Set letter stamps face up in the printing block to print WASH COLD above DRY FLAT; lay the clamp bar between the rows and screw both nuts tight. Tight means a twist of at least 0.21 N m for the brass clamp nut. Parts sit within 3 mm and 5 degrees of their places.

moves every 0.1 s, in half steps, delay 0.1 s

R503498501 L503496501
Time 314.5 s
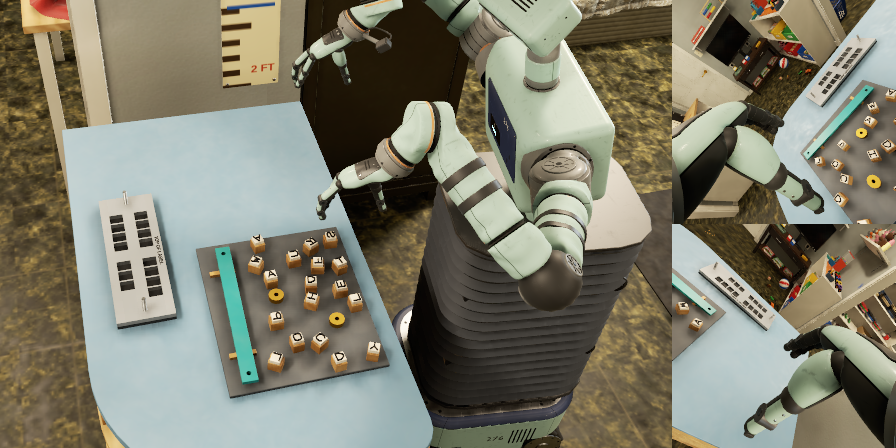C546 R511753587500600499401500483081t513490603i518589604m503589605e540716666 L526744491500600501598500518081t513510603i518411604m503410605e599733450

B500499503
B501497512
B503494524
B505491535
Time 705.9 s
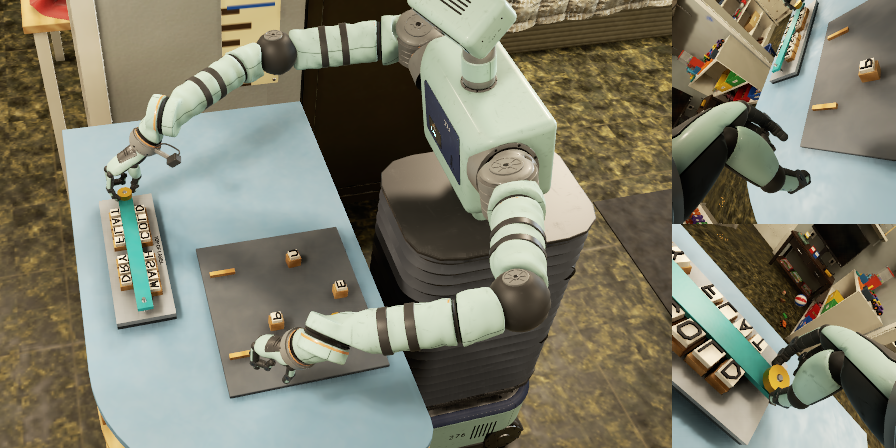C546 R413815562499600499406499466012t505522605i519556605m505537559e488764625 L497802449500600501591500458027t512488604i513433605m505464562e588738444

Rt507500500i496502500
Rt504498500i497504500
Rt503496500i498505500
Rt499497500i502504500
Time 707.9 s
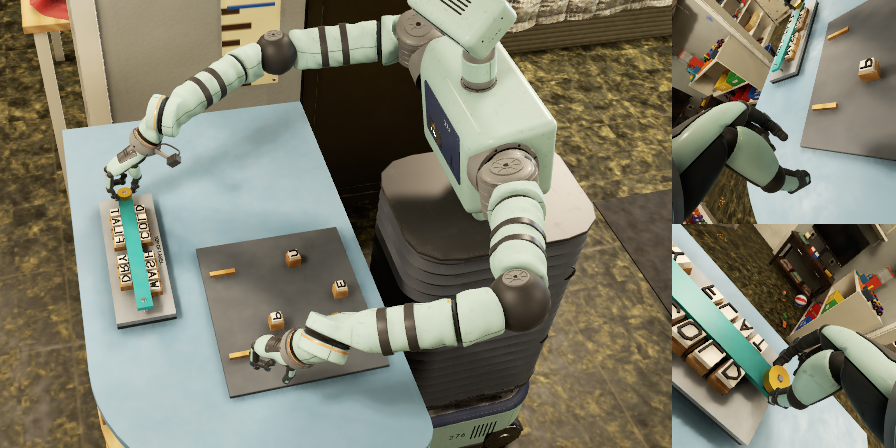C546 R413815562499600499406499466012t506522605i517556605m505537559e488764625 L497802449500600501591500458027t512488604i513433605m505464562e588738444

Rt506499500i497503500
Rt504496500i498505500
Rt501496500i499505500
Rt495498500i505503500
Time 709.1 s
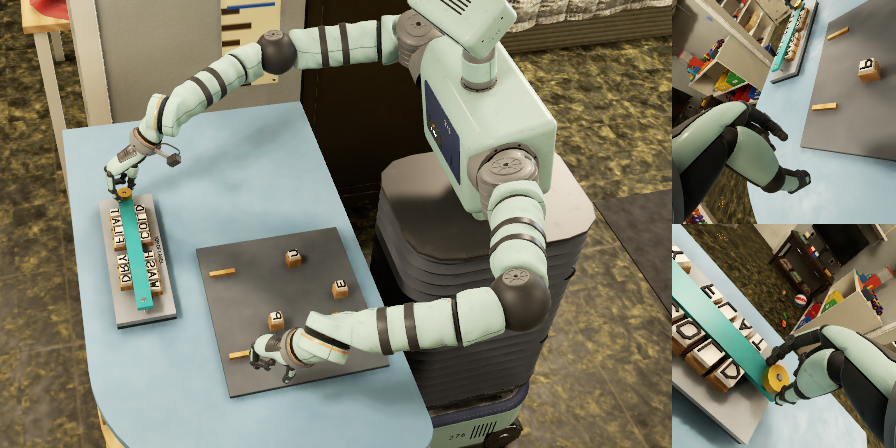C546 R413815562499600499406499466005t497526605i527551605m505537559e488764625 L497802449500600501591501458027t512488604i513433605m505464562e588738444

Rt510506500i495495498
Rt511506499i495496498
Rt512506499i493496498
Rt513506498i492496498
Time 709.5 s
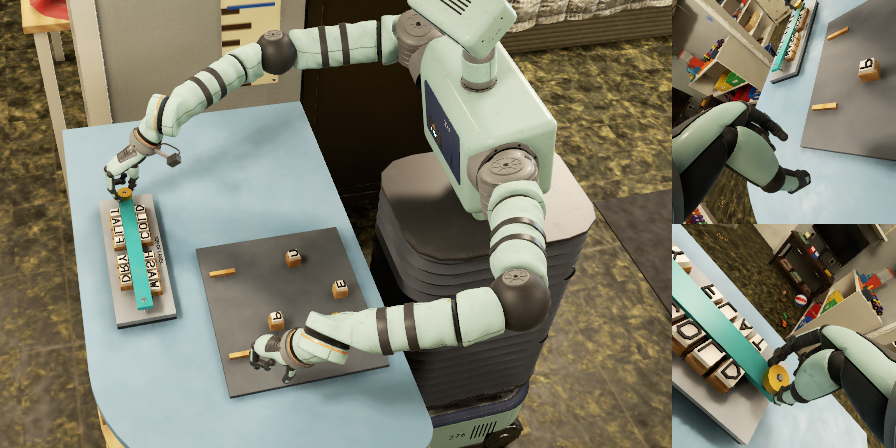C546 R413815562499600499406499466007t499525605i524553605m505537559e488764625 L497802449500600501591500458027t512488604i513433605m505464562e588738444

Rt513507498i492495498
Rt513509498i493494498
Rt511510498
Rt507500500i496502500
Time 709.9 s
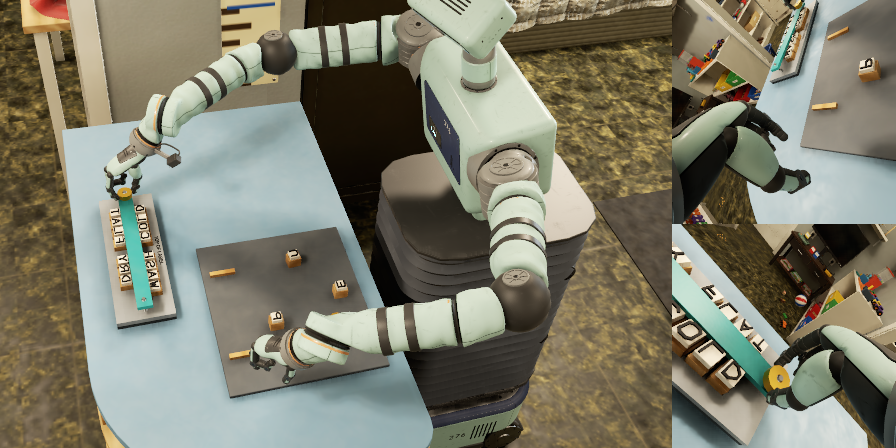C546 R413815562499600499406499466013t507521605i516557605m505537559e488764625 L497802449500600501591501458027t512488604i513433605m505464562e588738444

Rt505497500i498504500
Rt503496500i498505500
R503498503t498497500i503504500
Rt490500500i510501500
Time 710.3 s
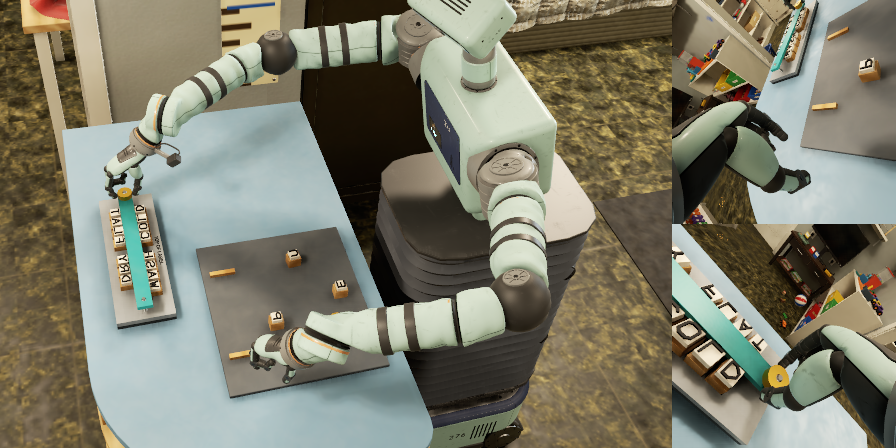C546 R413815562499600499406499466018t514518605i512561605m505537559e488764625 L497802449500600501591501458027t512488604i513433605m505464562e588738444

Rt484505500i516495500
Rt484508499i515492500
Rt491509499i508491500
Rt500510500i500491499
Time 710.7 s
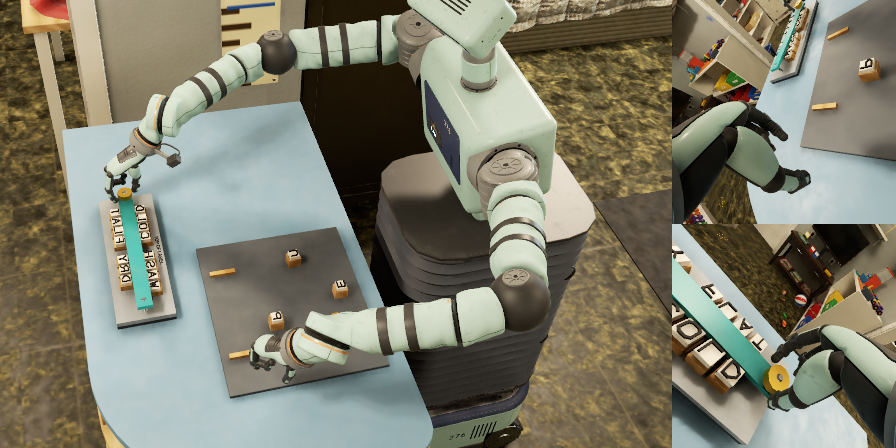C546 R413815562499600499406499466015t500520605i527559606m505537559e488764625 L497802449500600501591500458027t512488604i513433605m505464562e588738444

Rt506511500i494489498
Rt508511500i494490498
Rt509507500i496494498
Rt509506500i495495498
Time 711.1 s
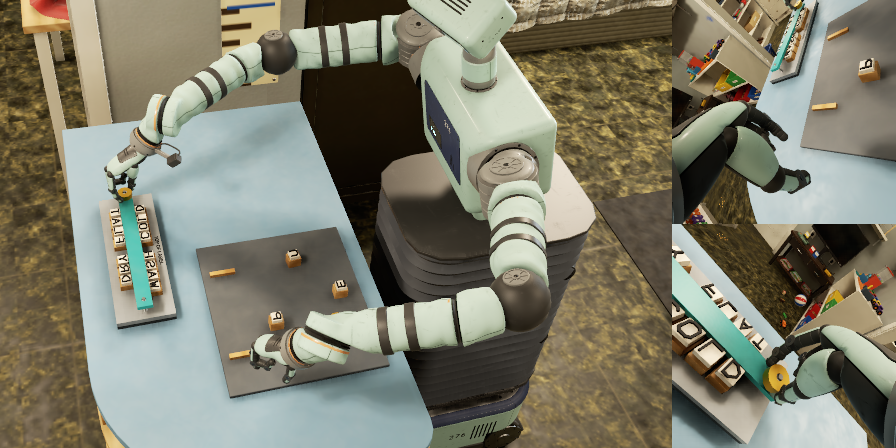C546 R413815562499600499406499466005t498526605i527551605m505537559e488764625 L497802449500600501591501458027t512488604i513433605m505464562e588738444

Rt510506499i494496497
Rt511505499i493496498
Rt512505498i493496498
Rt512506498i492496498
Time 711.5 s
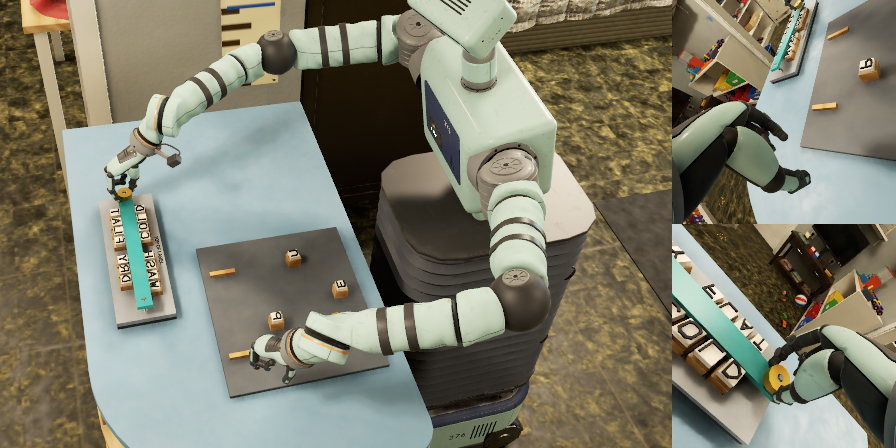C546 R413815562499600499406499466007t501525605i523553605m505537559e488764625 L497802449500600501591500458027t512488604i513433605m505464562e588738444

Rt513507498i493495498
Ri494493498
Rt509509498
Rt505497500i497503500
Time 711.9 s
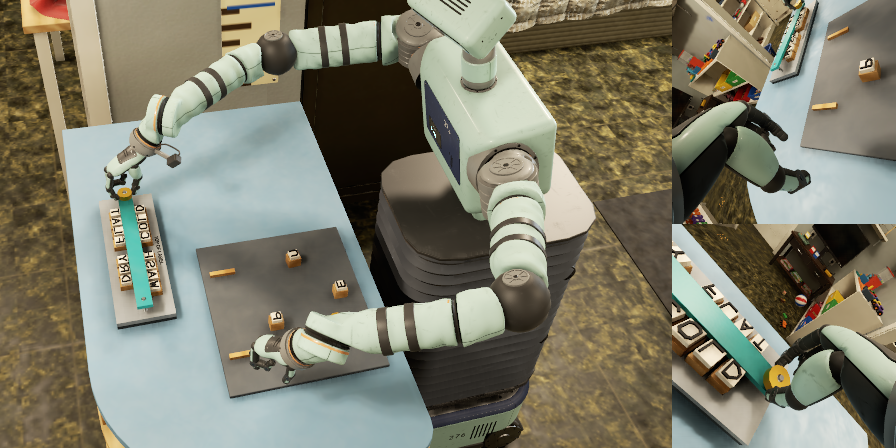C546 R413815562499600499406499466012t508522605i516557605m505537559e488764625 L497802449500600501591500458027t512488604i513433605m505464562e588738444

Rt504494500i498505500
Rt500495500i500505500
Rt493497500i507502500
Rt485502500i513498500
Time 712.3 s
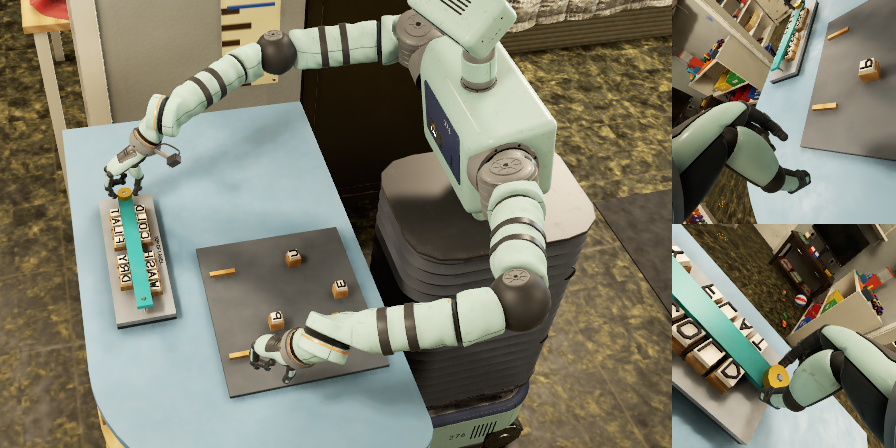C546 R413815562499600499406499466017t514519605i512561605m505537559e488764625 L497802449500600501591501458027t512488604i513433605m505464562e588738444

Rt483507500i516493500
Rt488509499i511492500
Rt497510499i504491499
Rt505511500i497490499
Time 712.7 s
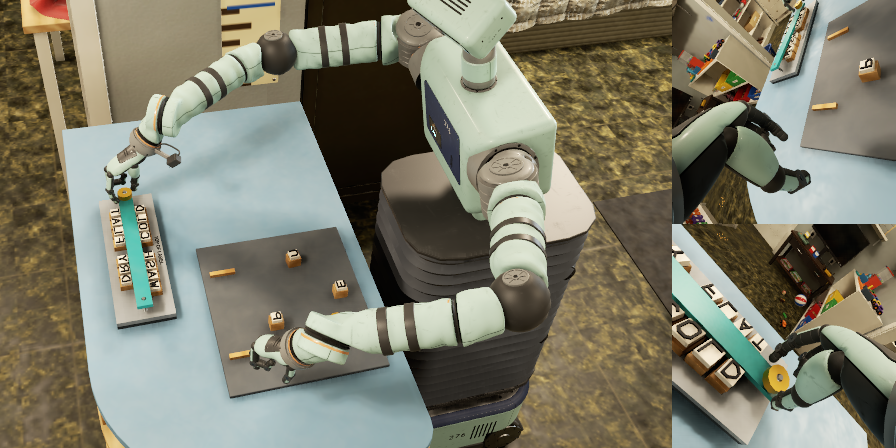C546 R413815562499600499406499466013t497521605i528557606m505537559e488764625 L497802449500600501591500458027t512488604i513433605m505464562e588738444

Rt508511500i494489498
Rt509507501i495493499
Ri495495498
Rt509506500i494496498
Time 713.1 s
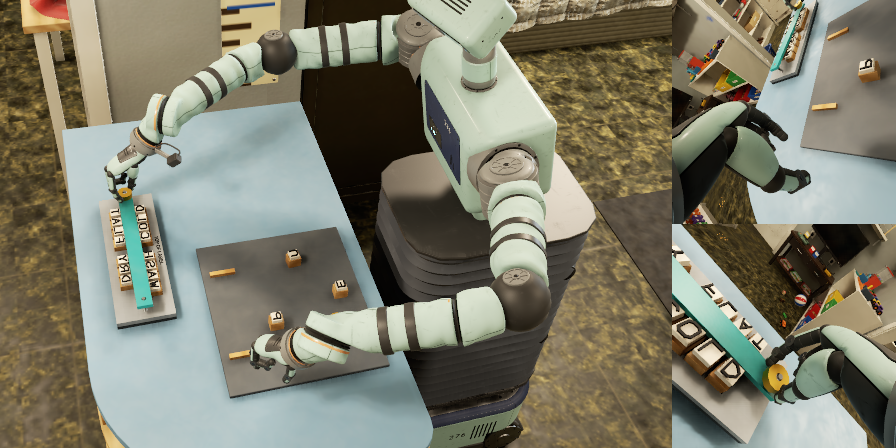C546 R413815562499600499406499466004t498527605i527551605m505537559e488764625 L497802449500600501591501458027t512488604i513433605m505464562e588738444

Rt510506499i493496498
Rt512506499i493496498
Rt513506498i492495498
Rt514507498i493494498
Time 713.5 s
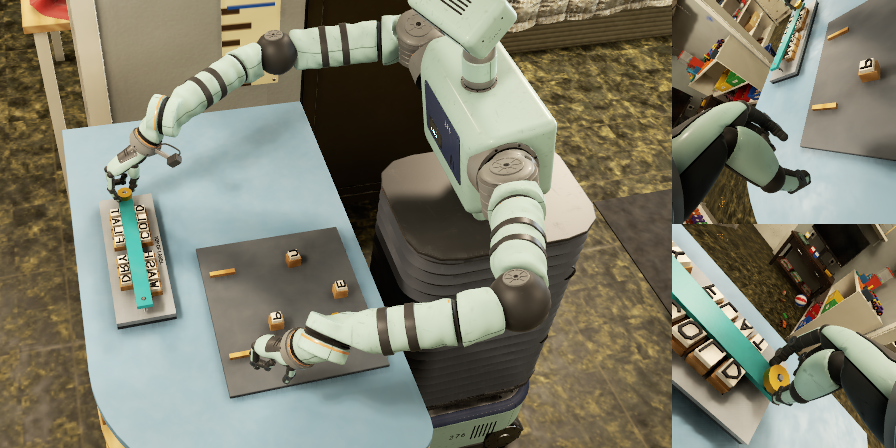C546 R413815562499600499406499466008t501524605i522554606m505537559e488764625 L497802449500600501591501458027t512488604i513433605m505464562e588738444

Ri493493498
Rt511509498
Rt506499500i496502500
Rt504496500i498505500
